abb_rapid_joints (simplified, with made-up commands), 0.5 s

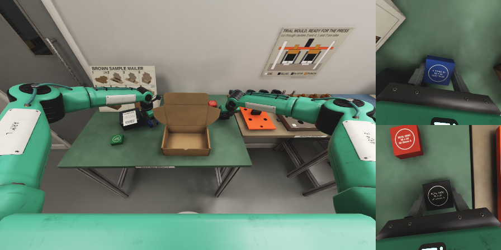R joints 84 36 -107 76 75 -51 42, 760 -249 16, 37 5 -93, 11 -99 0, 58. L joints 91 31 -117 73 99 -65 -8, 696 234 16, -1 0 -100, -75 -66 1, 58. Torso joints 685. Base. Head 0 48. Camera 136 0 614, 67 0 -75, 0 -100 0
T_ROB_R: MoveAbsJ [84.2,35.9,-107.0,76.0,74.8,-51.4,42.0], v10, fine, tool0;
T_ROB_R: g_MoveTo 58.4;
T_ROB_L: MoveAbsJ [90.7,30.6,-116.6,73.2,99.0,-65.2,-8.4], v10, fine, tool0;
T_ROB_L: g_MoveTo 58.4;
Set_torso [684.5];
Set_base [0.0,0.0,0.0];
Set_head [0.0,48.0];

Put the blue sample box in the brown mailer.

T_ROB_R: MoveAbsJ [86.8,37.3,-105.8,78.4,76.0,-54.6,41.7], v80, fine, tool0;
T_ROB_R: g_MoveTo 52.5;
T_ROB_L: MoveAbsJ [94.1,31.6,-116.6,75.5,100.3,-67.4,-7.9], v80, fine, tool0;
T_ROB_L: g_MoveTo 52.7;
Set_torso [687.6];
Set_base [0.2,0.0,0.0];
